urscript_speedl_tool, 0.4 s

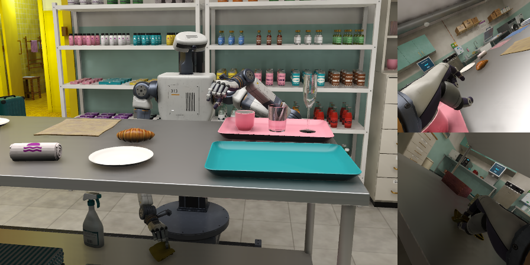R -158 960 1698, 28 79 -55, 34 -61 -71, 0, tips 14 35 125, 17 52 126, 6 45 63, -10 43 55, -22 42 51. L 55 284 1690, -47 78 -42, 46 62 64, 32, tips 15 -14 124, 15 -79 125, 7 -44 74, -10 -40 66, -21 -39 60. Base. Camera 1288, 0 24 97, 100 1 0

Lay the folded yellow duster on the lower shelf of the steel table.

speedl(in_tool([0.013, -0.019, -0.008, 0.00, 0.00, 0.00]), a=5) # right
rq_move(254) # right
set_thumb([0.000, 0.000, 0.000]) # right
set_index([0.000, 0.000, 0.000]) # right
set_middle([0.000, 0.000, 0.000]) # right
set_ring([0.000, 0.000, 0.000]) # right
set_little([0.000, 0.000, 0.000]) # right
speedl(in_tool([0.000, 0.000, 0.000, 0.00, 0.00, 0.00]), a=5) # left
rq_move(168) # left
set_thumb([0.000, 0.000, 0.000]) # left
set_index([0.000, 0.000, 0.000]) # left
set_middle([0.000, 0.000, 0.000]) # left
set_ring([0.000, 0.000, 0.000]) # left
set_little([0.000, 0.000, 0.000]) # left
set_base([0.000, 0.000, 0.000])
